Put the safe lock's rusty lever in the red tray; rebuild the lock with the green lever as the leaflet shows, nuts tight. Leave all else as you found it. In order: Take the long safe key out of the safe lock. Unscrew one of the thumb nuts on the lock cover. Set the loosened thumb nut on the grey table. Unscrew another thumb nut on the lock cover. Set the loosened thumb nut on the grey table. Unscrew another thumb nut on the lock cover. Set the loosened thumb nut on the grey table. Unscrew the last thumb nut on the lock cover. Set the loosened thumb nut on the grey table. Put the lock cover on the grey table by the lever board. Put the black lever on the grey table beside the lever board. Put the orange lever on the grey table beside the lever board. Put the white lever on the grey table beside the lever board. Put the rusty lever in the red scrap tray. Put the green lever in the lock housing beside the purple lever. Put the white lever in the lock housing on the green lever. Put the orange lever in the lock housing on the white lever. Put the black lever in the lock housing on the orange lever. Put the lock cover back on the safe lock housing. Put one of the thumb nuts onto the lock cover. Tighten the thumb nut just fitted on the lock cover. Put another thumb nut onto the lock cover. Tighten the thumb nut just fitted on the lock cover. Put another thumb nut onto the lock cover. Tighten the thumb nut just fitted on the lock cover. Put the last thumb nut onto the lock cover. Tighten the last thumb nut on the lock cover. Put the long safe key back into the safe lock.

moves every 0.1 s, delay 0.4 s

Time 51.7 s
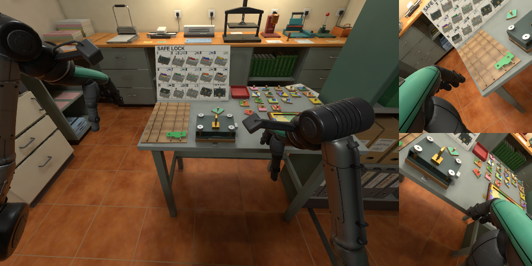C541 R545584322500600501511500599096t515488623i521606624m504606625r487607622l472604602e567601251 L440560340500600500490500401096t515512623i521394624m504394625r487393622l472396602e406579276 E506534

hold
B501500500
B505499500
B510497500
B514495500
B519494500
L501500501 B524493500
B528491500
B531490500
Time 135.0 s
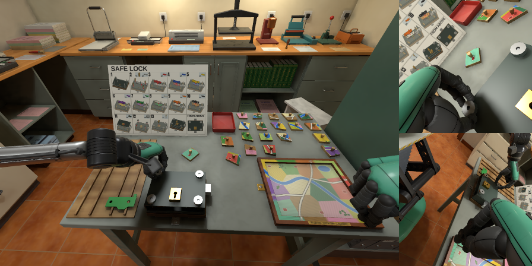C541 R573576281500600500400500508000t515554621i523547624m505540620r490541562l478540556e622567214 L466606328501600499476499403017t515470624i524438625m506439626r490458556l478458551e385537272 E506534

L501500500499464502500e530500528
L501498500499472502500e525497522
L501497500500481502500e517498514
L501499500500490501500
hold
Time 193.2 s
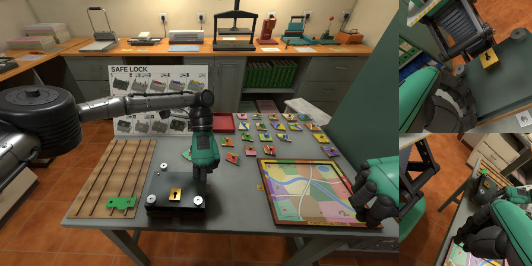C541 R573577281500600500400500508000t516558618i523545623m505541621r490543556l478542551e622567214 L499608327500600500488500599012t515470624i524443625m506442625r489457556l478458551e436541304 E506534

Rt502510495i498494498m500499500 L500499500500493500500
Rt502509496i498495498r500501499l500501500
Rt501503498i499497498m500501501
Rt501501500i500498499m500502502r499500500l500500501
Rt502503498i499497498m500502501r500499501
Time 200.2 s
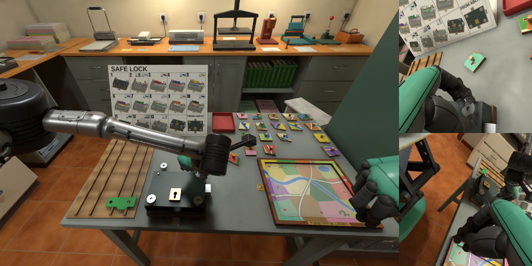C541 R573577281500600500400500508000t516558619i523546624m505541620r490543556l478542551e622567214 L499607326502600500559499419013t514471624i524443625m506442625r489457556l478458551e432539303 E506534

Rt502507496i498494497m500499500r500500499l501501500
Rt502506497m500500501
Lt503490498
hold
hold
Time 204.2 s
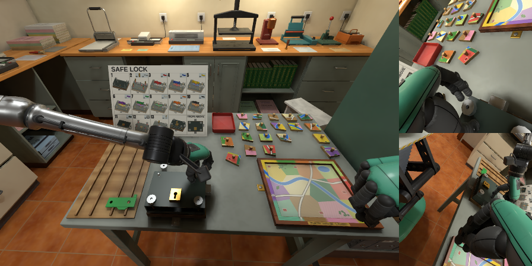C541 R573577281500600500400500508000t515558619i522545623m505540620r490542557l479542552e622567214 L499608326499600500424499435038t515479624i524427625m506427625r490460566l479461559e408519292 E506534

L499501500500529500500e486547501
L499500500500535500500e494547503
L499500500500541500500e507535507
L500499500500546500500e521523513
L501500500500550500500e532517517
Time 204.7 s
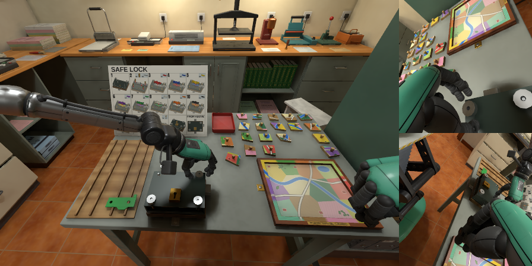C541 R573576281500600500400500508000t515558619i522545623m505540620r490542557l479542552e622567214 L499607327499600500402500478038t515479624i524427625m506426625r490460566l479461559e405527292 E506534

L501501500500552500500e539512519
L501500500500552500500e544507518
L501500500500552501500e547504516
L501499500500552501500e548501512
L500500500501552501500e548495509
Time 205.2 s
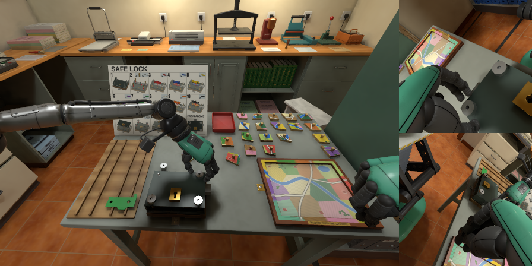C541 R573577281500600500400500508000t515558619i522545623m505540620r490542557l479542552e622567214 L499607327500600500417500555038t515479624i524427625m506426625r490460566l479461559e416540298 E506534

L500500501501552501500e545492506
L500500501501552501500e540492503
L500501501501548502500t500497500i500503500m500503500e531494501
L499499502502536502500i500502500m500502500e520494500
L499500501502523502500t500501500i500501500m501500500e511496500
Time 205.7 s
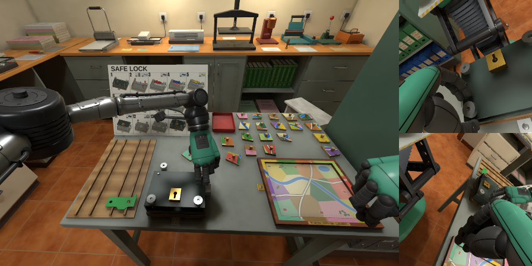C541 R573577281500600500400500508000t515558619i522545623m505540620r490542557l479542552e622567214 L499607326502600500496500600038t515479624i524427625m506426625r490460566l479461559e439540304 E506534

L499499501501511501500t500499500i500501500m500501500e505497499
Lt500495499i500503499m500503499r500500499l500500499
Lt500499500i500501500m500502500r501500500l500500501
Lt500498500i500502500m500501500l500499500
Lt500502501i500499501m500499501r500500501l500500501
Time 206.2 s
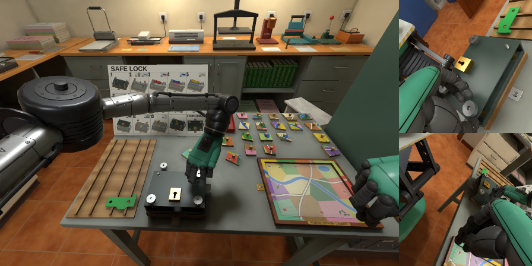C541 R573576281500600500400500508000t515558619i522545623m505540620r490542557l479542552e622567214 L499607326501600500557500582035t515478624i524429625m506428625r490460566l479461559e449537305 E506534

Lt500497500i500505500m500504500
Lt500496500i500505500m500505500
Li500506500m500505500
Lt500497500i500505500m500505500
Lt500497500i500506500m500505500
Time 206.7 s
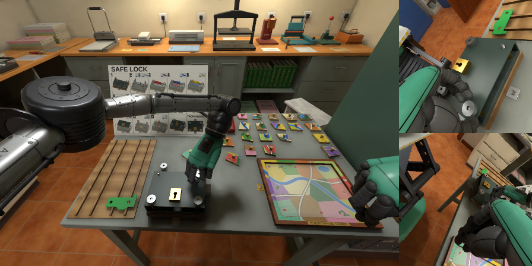C541 R573577281500600500400500508000t515558619i522545623m505540620r490542557l479542552e622567214 L499608326500600500558500581030t515476624i524431626m506431625r490460566l479461560e449538305 E506534

Lt500497500i500506500m500505500
Li500502499m500501499r500500499l500500499
Lt501493498i499503498m500502498r500500498l500500498
Lt501489497i499505498m500504498r500500497l501500497
Lm500505498r500500497
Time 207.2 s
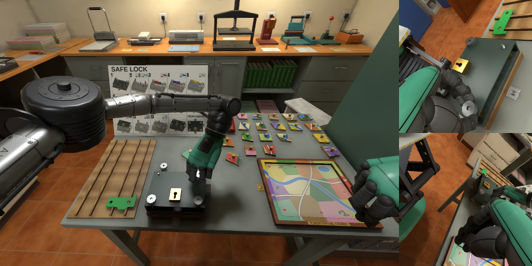C541 R573577281500600500400500508000t515558619i522545623m505540620r490542557l479542552e622567214 L499607326500600500558500581018t515472624i524439626m506437626r490460566l479461560e449538305 E506534

Lt501490497i499507498m500506498r500500497l501499497
Lr500500497
Lr500500497l500500498
Lr500500497l500500498
hold
Lr500499497l500499498
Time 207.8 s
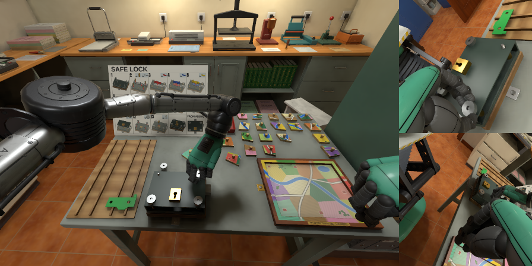C541 R573577281500600500400500508000t515558619i522545623m505540620r490542557l479542552e622567214 L499608326500600500558500581017t515470624i524439626m507437625r490460562l479460556e449538305 E506534

L500499500500495500500
L500499500500487500500
L500499500500478500500r500499499l500499499
L500498500500470500500e484502500
L500498500500465499500e479501500
L500499500500464499500r499499499l500500499e475501499
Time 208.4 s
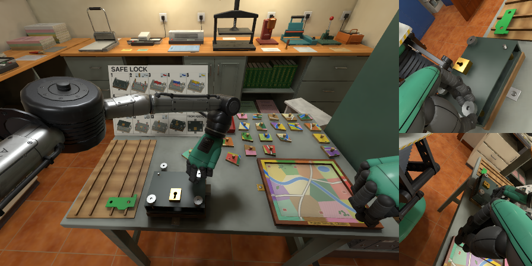C541 R573577281500600500400500508000t515558619i522545623m505540620r490542557l479542552e622567214 L499608326500600500551500586017t515470624i524440625m507437625r490459557l479459552e448538305 E506534

L500499500500464500500e472501497
L500499500500464500500e470501496
L500499500500464500500e468500494
L500499500500464499500e467499493
L500500500500464499500e466498491
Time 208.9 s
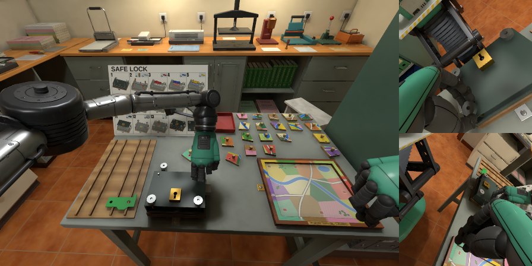C541 R573576281500600500400500508000t515558619i522545623m505540620r490542557l479542552e622567214 L499607326500600500493500600017t515470624i524440625m507437625r490458556l478459551e437539304 E506534

L500500500500464499500e466497490
L500499500500463500500e467496488
L500499500500463500500e469494487
L499499500501464500500e472491486
L499500500501464499500t503489498i498506498r500499500e475489487
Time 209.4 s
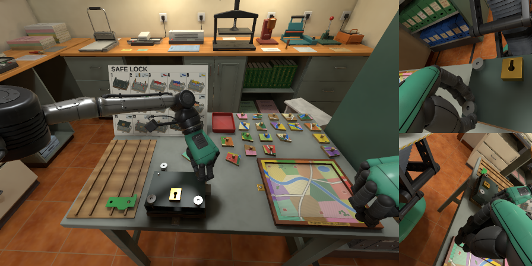C541 R573577281500600500400500508000t515558619i522545623m505540620r490542557l479542552e622567214 L499607327500600500438500578017t515470624i525440625m507437625r490458556l478459551e424539301 E506534

L499500500500464499500e479486488
L499500500500464500500e485482490
L500500501500466500500e491476492
L499500500500468500500
L499500500500470500500e501478497
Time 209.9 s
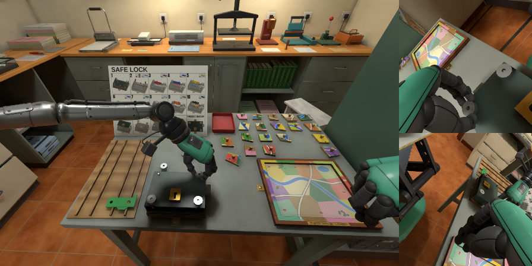C541 R573576281500600500400500508000t515558619i522545623m505540620r490542557l479542552e622567214 L499607327500600500401500517017t515470624i524439625m507437625r490457556l478459551e407533294 E506534

L500501500500471500500e497493497
L500501500499471500500e495509498
L499500500499469500500e496514499
L499501499500466501500e501514503
L500501500501463501500e506513506
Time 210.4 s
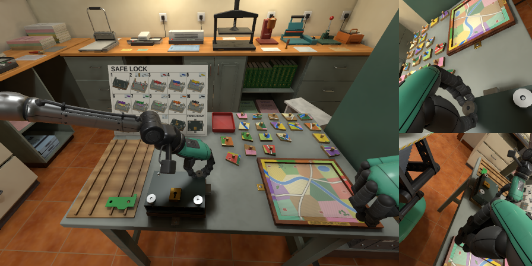C541 R572576280500600500400500508000t515558619i522545623m505540620r490542557l479542552e622567214 L498607327500600500408500460017t516470624i524439625m507437625r490457556l478459551e404523291 E506534

L500500500501462500500t501491497m499507498e512512509
L500500500500463500500e518508512
L499501500500463500500e523508514
L500500500500463501500e527507515
L500500500500463501500e530506515
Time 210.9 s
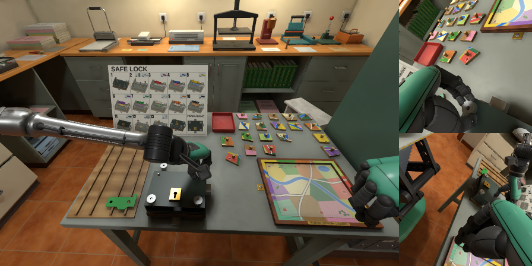C541 R573577281500600500400500508000t515558619i522545623m505540620r490542557l479542552e622567214 L498608327500600500448500415017t516470624i524439625m506437625r490457556l478459551e406531293 E506534

L500500500499463501500e532508514
L500500499499464501500e533506512
L500500499500464501500t501489497m501504498e534503510
L500500499500463501500e532505509
L500500499500463500500e529510507
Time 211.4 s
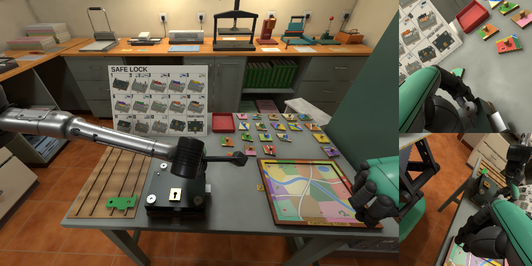C541 R573577281500600500400500508000t515558619i522545623m505540620r490542557l479542552e622567214 L498607327501600500512500401016t515470624i524439625m506439625r490457556l478459551e419534300 E506534

L500501499499464500500e527511505
L500500499499469501500e524501503
L500500499500475501500e520494502
L500500499500484500500e513494501
hold
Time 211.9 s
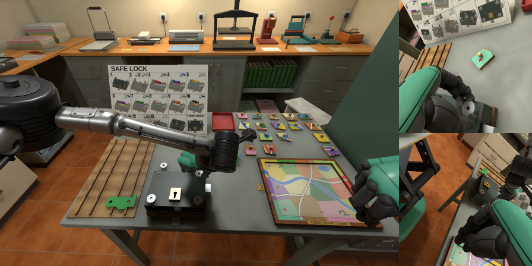C541 R573576281500600500400500508000t515558619i522545623m505540620r490542557l479542552e622567214 L499607326501600500571499430017t515470624i524439625m507438625r490457556l478459551e435537304 E506534

hold
hold
hold
hold
hold
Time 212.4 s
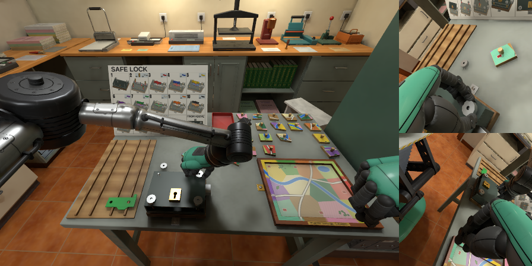C541 R573577281500600500400500508000t515558619i522545623m505540620r490542557l479542552e622567214 L499607326500600500586500450017t515470624i524439625m507438625r490457556l478459551e441536304 E506534

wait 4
Lt502491498i499506498
Lt501496499i499502499m500502499
Lt500501500i500499500m500499500
Li500499500m500499500
Lt500502500i500499500m500498500
Lt500502500i500498500m500498500
Lt500505500i499495500m500495500
Lt500507500i499490500m500492500r500502504l500501501
Lt500505500m500494500r500501504l501502505
Li500496500r500502507
hold
L500500501500506500500t500502500i500500499m500499500r500501505l500500502
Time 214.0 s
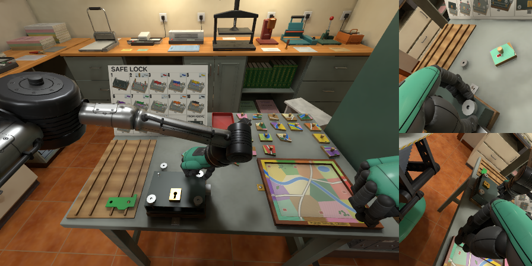C541 R573577281500600500400500508000t515558619i522545623m505540620r490542557l479542552e622567214 L499607326500600500586499449030t515476624i524431626m507431625r490458557l478459551e440536304 E506534

L500500501500514500500i500499500r500500502l500500502
L500499500500529500500i500499500r500500502
L500499499500542500500l500500502e473483496
L499499500500549500500e465481493
L499499499500551500500l500500502e460484489
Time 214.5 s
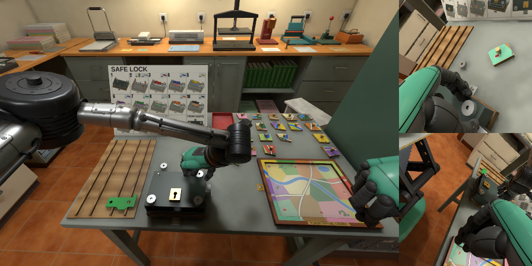C541 R573577281500600500400500508000t515558619i522545623m505540620r490542557l479542552e622567214 L499608326500600500581500441037t515479624i524427625m507427625r490460565l478461557e439535304 E506534

L499499499500552499500e457487485
L500500499500552499500e457489483
L500501499500551499500e460493482
L500499500500551499500e465492481
L499499501500550499500e473489483
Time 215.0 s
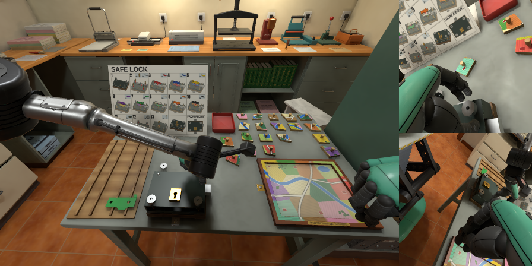C541 R573577281500600500400500508000t515558619i522545623m505540620r490542557l479542552e622568214 L499608327500600499508499400038t515480624i524426625m507427625r490460566l478461559e421528300 E506534

Re500499501 L499499500500549499500e489479489
L500500500500541499500e505471495
L500498502500531499500e511476499
L500499502500524499500e502497500
L500499502500522499500e490520501
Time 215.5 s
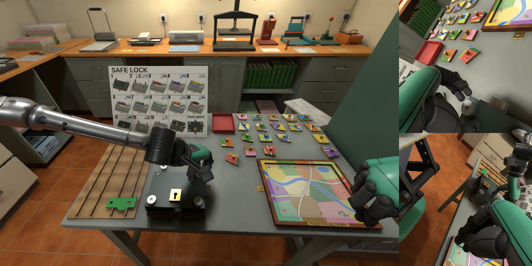C541 R573577281500600500400500508000t515558619i522545623m505540620r490542557l479542552e622567214 L499608326499600499425498434038t515480624i524426625m507427625r490460566l478461560e408521292 E506534

L499501501500524500500e485539501
L500499501500531500500e487549501
L500499500500537500500e496551503
L499500500500542500500
L500501500500547500500
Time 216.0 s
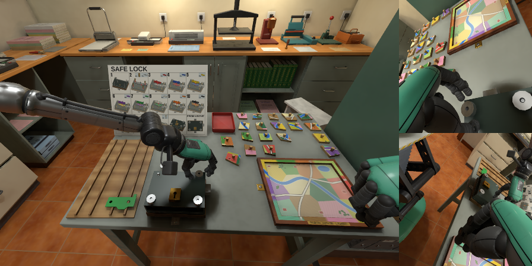C541 R573576281500600500400500508000t515558619i522545623m505540620r490542557l479542552e622567214 L499607327499600500403499476038t515480624i524426625m507427625r490460566l478461560e406522292 E506534

L501499501500551499500
L501500500500552500500e541509519
L500500500500552500500e545503518
L500499500501552501500e547501515
L500499500501552501500e548497512
